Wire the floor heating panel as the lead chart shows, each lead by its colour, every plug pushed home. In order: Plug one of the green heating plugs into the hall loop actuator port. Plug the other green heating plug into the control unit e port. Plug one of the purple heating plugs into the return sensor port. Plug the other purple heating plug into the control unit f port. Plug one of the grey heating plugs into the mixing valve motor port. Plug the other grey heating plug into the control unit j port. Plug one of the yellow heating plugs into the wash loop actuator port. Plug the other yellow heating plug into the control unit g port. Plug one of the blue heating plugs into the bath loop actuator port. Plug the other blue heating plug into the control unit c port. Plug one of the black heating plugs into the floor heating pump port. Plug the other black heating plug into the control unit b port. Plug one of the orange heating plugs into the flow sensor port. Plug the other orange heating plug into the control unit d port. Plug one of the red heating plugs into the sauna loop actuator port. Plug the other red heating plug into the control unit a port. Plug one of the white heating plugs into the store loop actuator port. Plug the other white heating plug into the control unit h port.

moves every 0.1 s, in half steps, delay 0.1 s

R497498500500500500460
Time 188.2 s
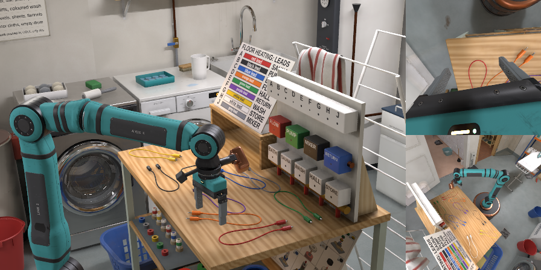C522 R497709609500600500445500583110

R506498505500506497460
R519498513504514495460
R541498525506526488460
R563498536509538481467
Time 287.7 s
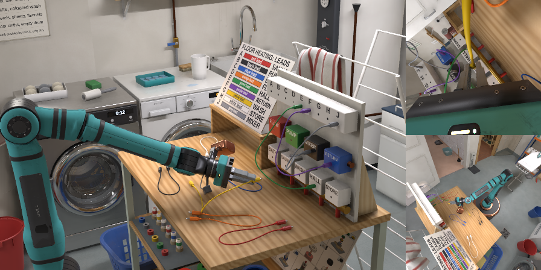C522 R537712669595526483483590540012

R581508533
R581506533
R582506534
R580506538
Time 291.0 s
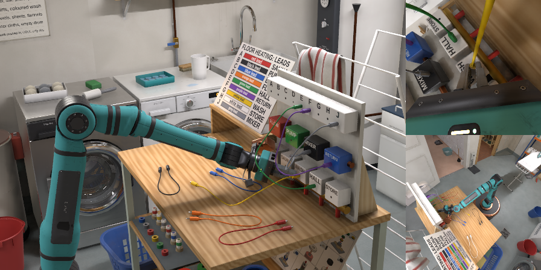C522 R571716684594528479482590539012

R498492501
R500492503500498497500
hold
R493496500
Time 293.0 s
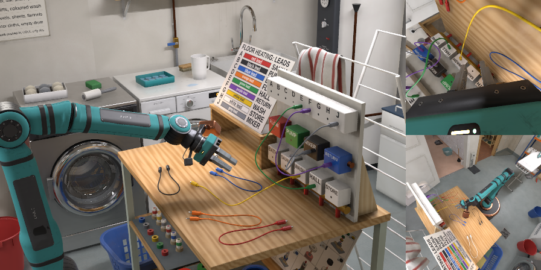C522 R517706690580558489450576541029

R441500575512446536500
R442504570510444537500
R441508565508442538500
R440512561507438540500
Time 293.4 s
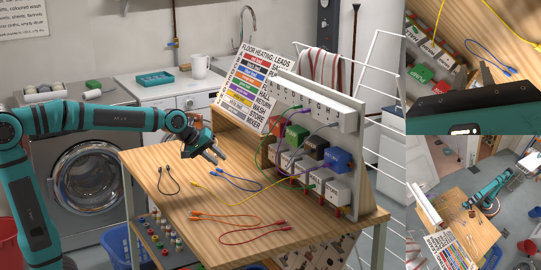C522 R507707703565574516425561525029

R442514553507434540500
R442518540505432541500
R442524530504430542500
R445528523504430542500
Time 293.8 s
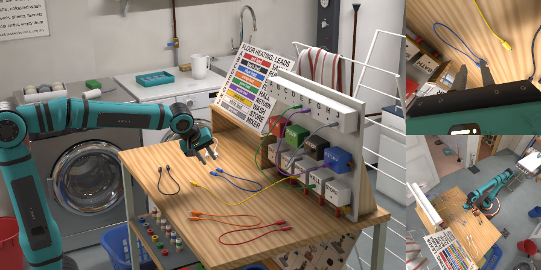C522 R497711711536585537409541494029

R449534515500430544500
R456536507499432546500
R460538500497434544500
R467538492496440542500
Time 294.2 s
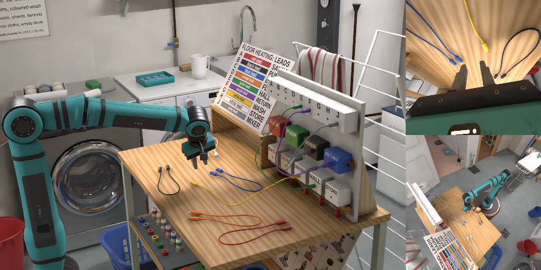C522 R488717714497590544412518457029

R475532489496452535500
R485524489496466525500
R491512491496480515500
hold
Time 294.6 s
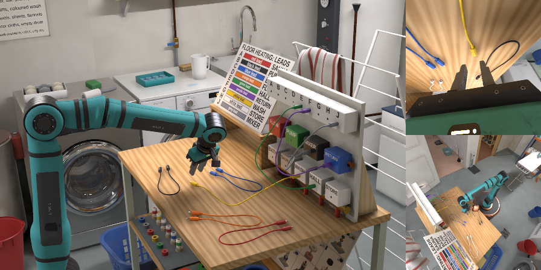C522 R485722712469587538425502434029

hold
hold
hold
hold
hold
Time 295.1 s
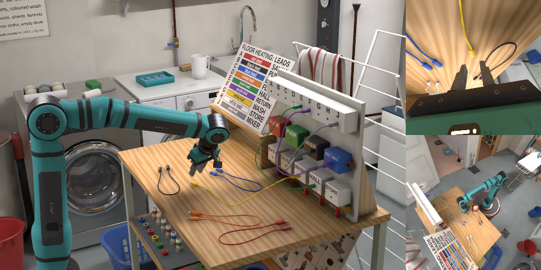C522 R484723712466587537426500432029

R500500500
hold
hold
R497498500
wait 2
R496514501500502500500
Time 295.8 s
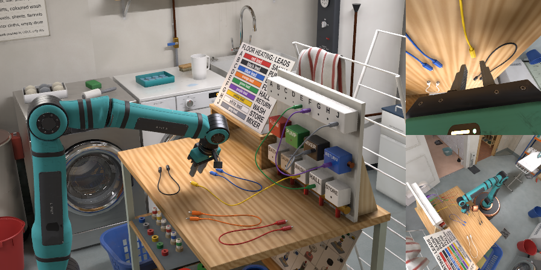C522 R484723712466587537426500432029

R494530502500504500500
R492546503
R491552504500504500500
R492548503500504500500
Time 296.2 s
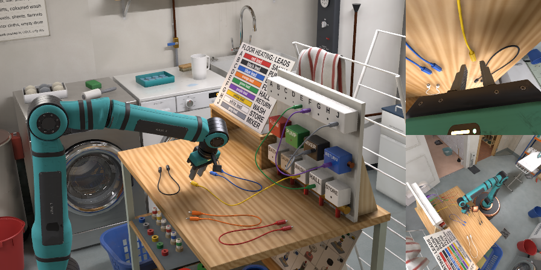C522 R484727712467587537425500434029

R496538501
R500520500
hold
hold
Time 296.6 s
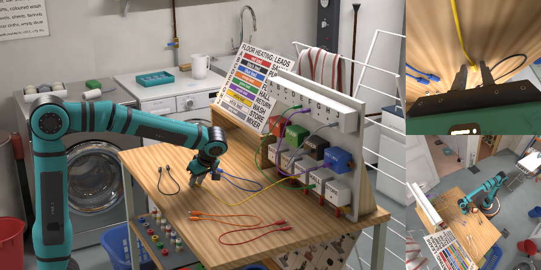C522 R483735712467587538424500435029

R497500500500500500471
hold
hold
hold
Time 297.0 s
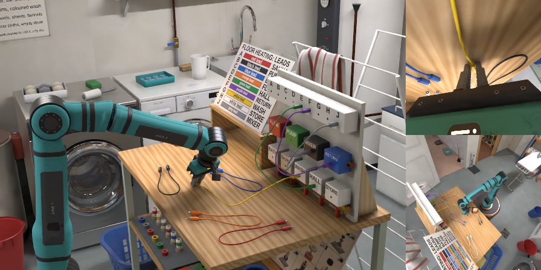C522 R484735713467586538424500435012

R496492498
R496476498
R496454498
R496432498
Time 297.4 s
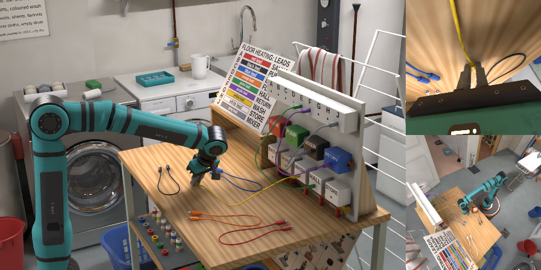C522 R483734712467586538424500435012

R497426500
R497436502
R498456504
R497476502
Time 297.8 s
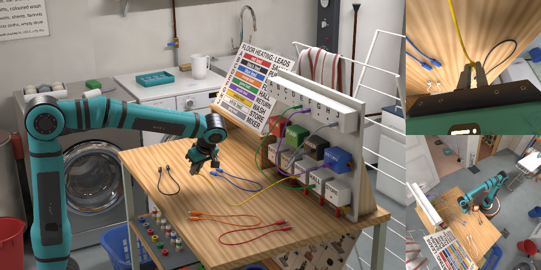C522 R483721712467587538424500435012

hold
hold
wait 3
R508486494502510499500
R519472489502520499500
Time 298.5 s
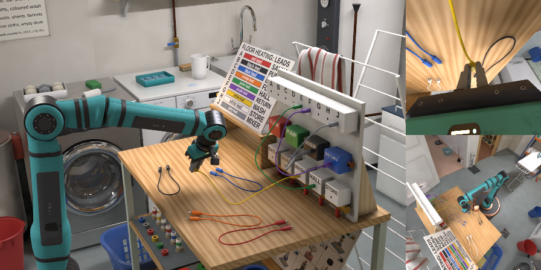C522 R483720713467586538424500435012

R535452477500534500500
R548436467500546500500
R558424460500556500500
R564418456502560499500
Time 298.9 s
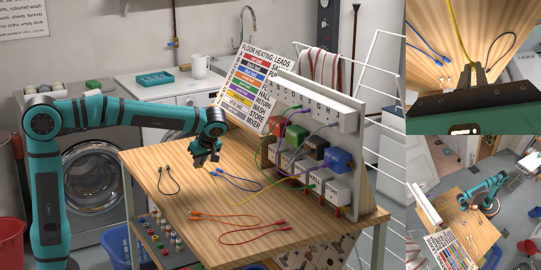C522 R488713709474586543414499449012

R569418452500562497500
R573420451500562497500
R576420452500562497500
R579422449502560499500
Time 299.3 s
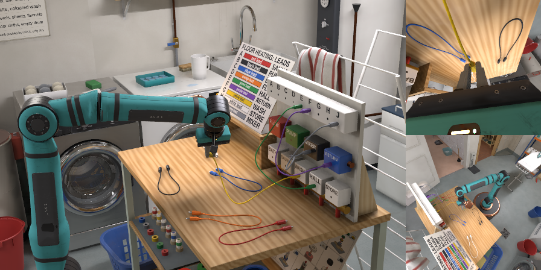C522 R499701702489586549402499479012

R578420448502558499500
R576418442499558498500
R577418439499558498500
R579418435499558498500
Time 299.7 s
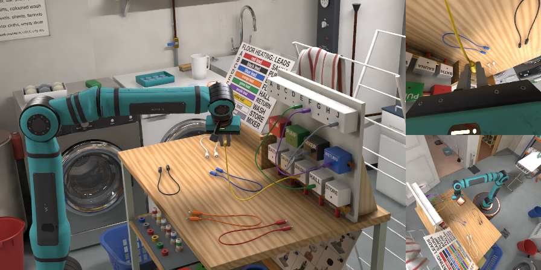C522 R514686692509586550402499519012

R581418431500556497500
R586418427500554497500
R588420428499552498500
R592424430499552498500
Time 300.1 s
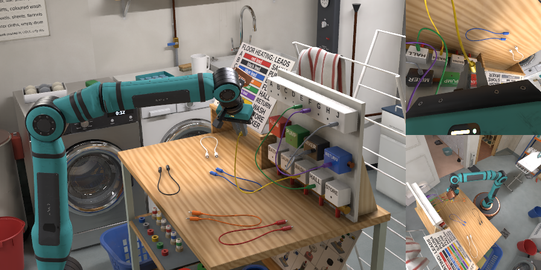C522 R528672680525586545414499550012

R595428433499552498500
R593430434499550498500
R591432431499548498500
R591436431499546498500
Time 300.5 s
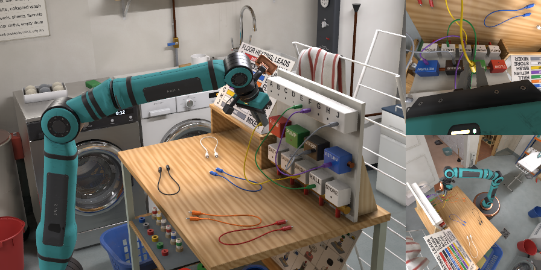C522 R544659668537586535433499574012

R595448440499542498500
R601464456497536500500
R598488485497524500500
R590508508
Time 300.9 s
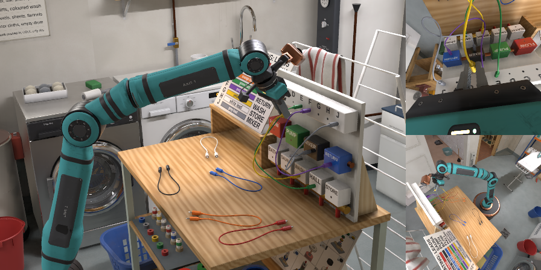C522 R561650657544586524454499589012

R570518521499506498500
R551518522499502498500
R528510514
hold
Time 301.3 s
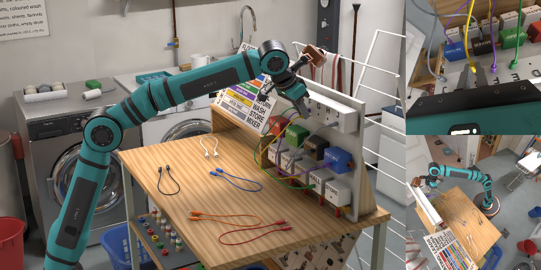C522 R575652658546587521460500591012

hold
hold
R497498502
hold
hold
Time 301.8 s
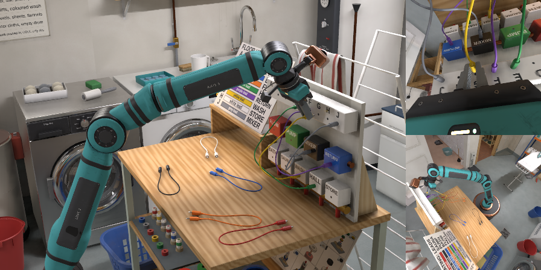C522 R576653659546586521459500591012

R495496504
hold
hold
hold
hold
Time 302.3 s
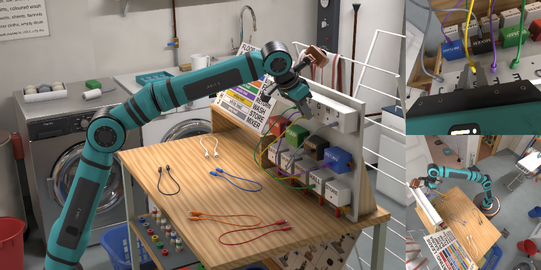C522 R576653660546586521459500591012

hold
R502496499
R506496498
R514496502
R518496507
R519496509
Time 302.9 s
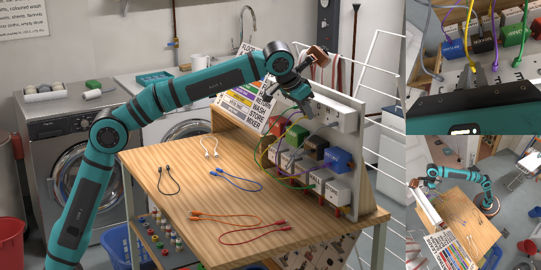C522 R578653660546586521459500591012

R519496509
R519496509
R521496509
R519496509
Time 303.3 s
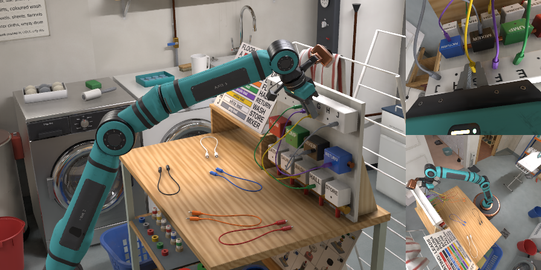C522 R581653661545587521459500591012

hold
hold
hold
R506498501
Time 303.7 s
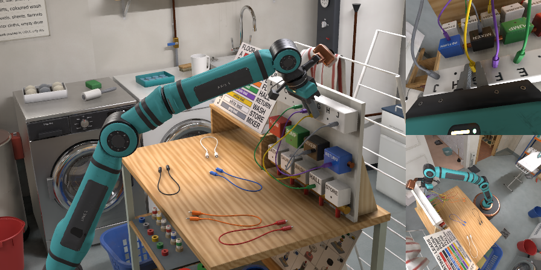C522 R582653661544587520459499591012

R503498500501500494517
R500498500
hold
hold
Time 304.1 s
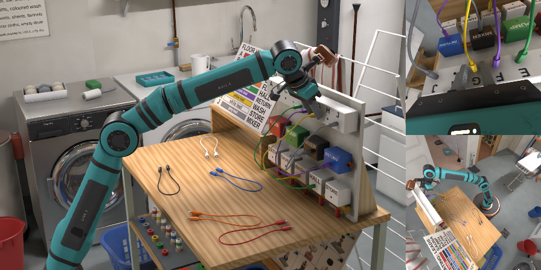C522 R583653662545587521459500591029

R492490499
R483480490
R467466485
R440446482502496499500
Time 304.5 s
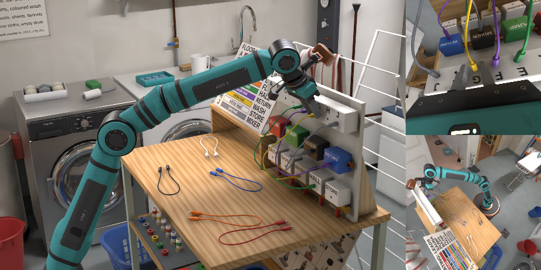C522 R581652661546586521459500591029

R416436494500490497500
R398458523500478497500
R390496556499466498500
R391528582500458500500
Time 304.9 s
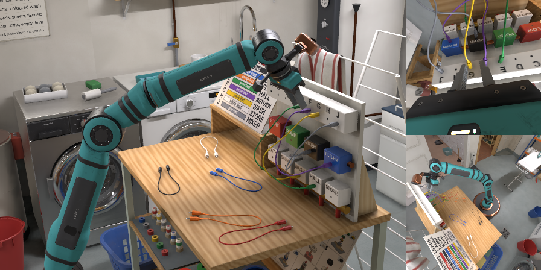C522 R568644661545586525452500588029

R397546593500454500500
R404554595503450500500
R408560595503448500500
R413564594503448500500
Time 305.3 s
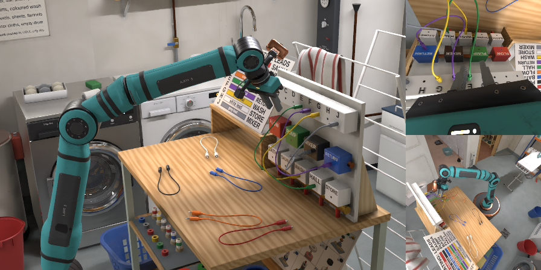C522 R551652677537585536430501571029

R416566591503448500500
R420568591503446500500
R425574587503446500500
R428580585503444500500
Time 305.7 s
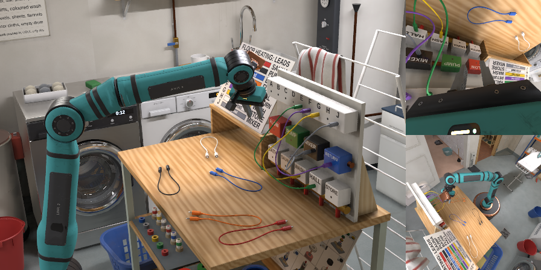C522 R538662691526585546413501549029

R430588584503444500500
R432592587503444500500
R436592589504444502500
R442592587504444502500
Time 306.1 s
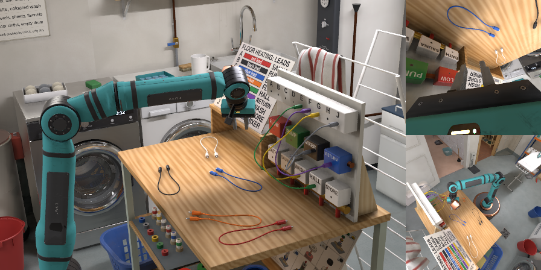C522 R525679708508584553401501514029

R447594583504444502500
R451596578503444500500
R451598575503442500500
R456602572502442503500
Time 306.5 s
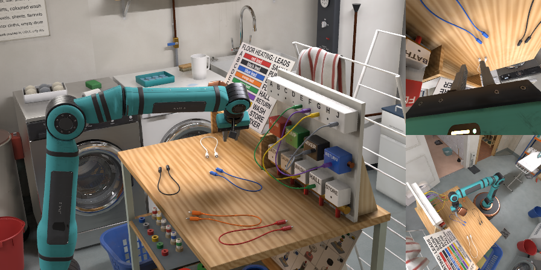C522 R517694720492583555401501485029

R459604570502444503500
R464604566502446503500
R469598562502450503500
R478578551501460502500
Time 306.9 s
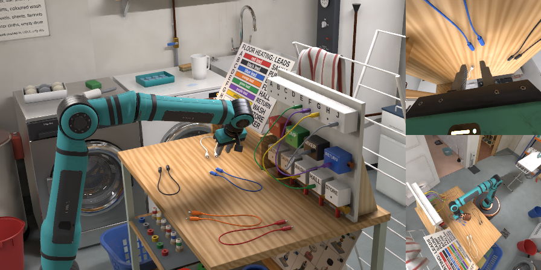C522 R510712733474583550412500453029

R484554539501472502500
R491526521500484500500
hold
R497500502500498500500
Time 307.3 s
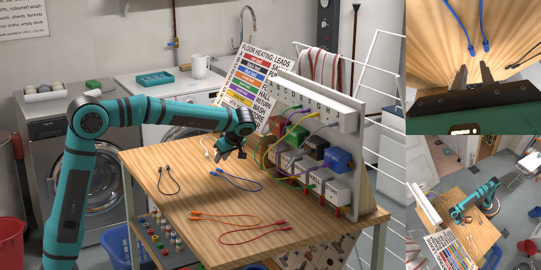C522 R507724740464582544423500436029

hold
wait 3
R500496497
hold
hold
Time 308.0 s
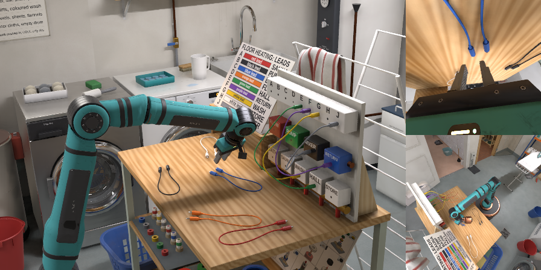C522 R507724740463582544423500436029

hold
hold
R497502500508500507500
R497508500515498514500
R498516497524498519500
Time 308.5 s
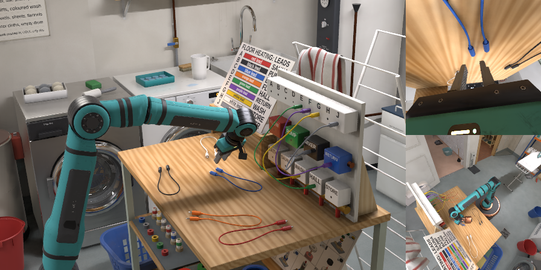C522 R508724740463581545423500436029

R498520497528498524500
R496524498531498525500
R497528500528498524500
R498534501520498517500
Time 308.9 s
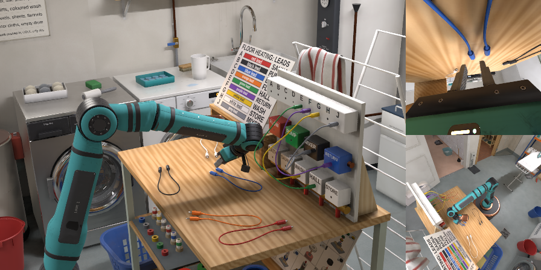C522 R507727740452568556424500435029

R498532501511498512500
R497522502
R497510502501500502500
hold
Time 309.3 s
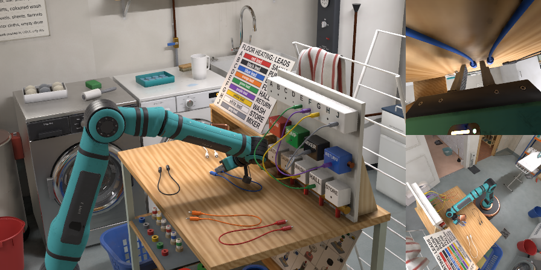C522 R508733740446558561425500434029

R497498500500500500471
hold
hold
hold
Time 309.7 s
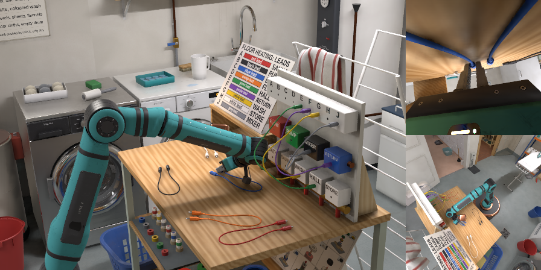C522 R507733740446558561425500434013

R497496500
R497480500
R496462498
R496440498
R496430501
R496434501
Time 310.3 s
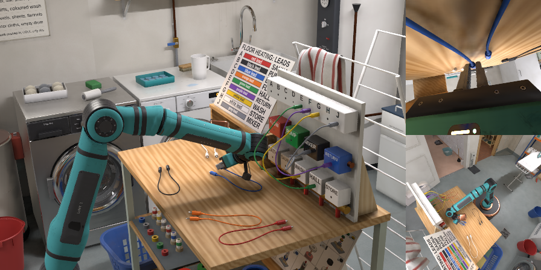C522 R507728740446558561425500434013

R497448502
R497468500
hold
hold
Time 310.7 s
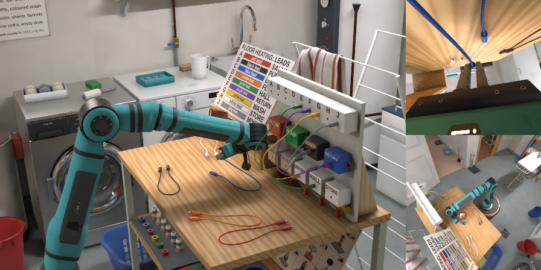C522 R507719740446558561425500434013

hold
hold
R505488504499510498500
R514478505498522497500
R525460507496540495500
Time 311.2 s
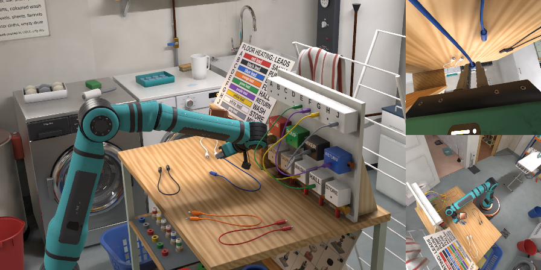C522 R507719740446558561425500434013

R532448506494554495500
R541444505491566494500
R544444500492574496500
R544450493494578495500
